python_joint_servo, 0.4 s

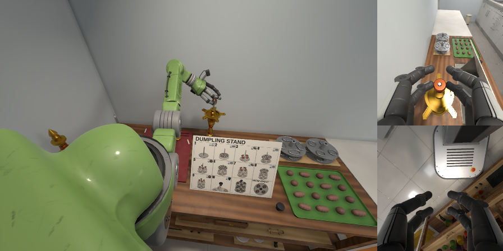R joints -10 -52 21 116 148 103 68, 192 -176 742, 0 0 -100, 0 100 0, 29, tips 18 -23 147, 18 23 146, -18 23 146, -18 -23 147. L joints 47 50 37 25 105 -131 65, 633 490 1173, 58 -58 -58, -70 -71 0, 21, tips 19 19 146, 18 -19 147, -18 -19 146, -18 19 147. Torso joints 735. Base. Head 50 42. Camera 86 66 1589, 48 57 -67, 77 -64 0
right.servo_j([-0.181, -0.906, 0.364, 2.028, 2.584, 1.793, 1.192])
right.gripper.move(0.029)
right.move_thumb(0.018, -0.023, 0.147)
right.move_index(0.018, 0.023, 0.146)
right.move_middle(-0.018, 0.023, 0.146)
right.move_ring(-0.018, -0.023, 0.147)
left.servo_j([0.821, 0.872, 0.639, 0.441, 1.826, -2.279, 1.126])
left.gripper.move(0.021)
left.move_thumb(0.019, 0.019, 0.146)
left.move_index(0.018, -0.019, 0.147)
left.move_middle(-0.018, -0.019, 0.146)
left.move_ring(-0.018, 0.019, 0.147)
torso.move(0.735)
base.move(0.000, 0.000, 0.000)
head.move(0.871, 0.733)

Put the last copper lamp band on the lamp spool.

right.servo_j([-0.179, -0.906, 0.364, 2.028, 2.584, 1.793, 1.191])
left.servo_j([0.821, 0.823, 0.607, 0.471, 1.786, -2.232, 1.052])
left.gripper.move(0.022)
left.move_index(0.018, -0.019, 0.146)
left.move_middle(-0.018, -0.006, 0.142)
left.move_ring(-0.018, 0.006, 0.143)
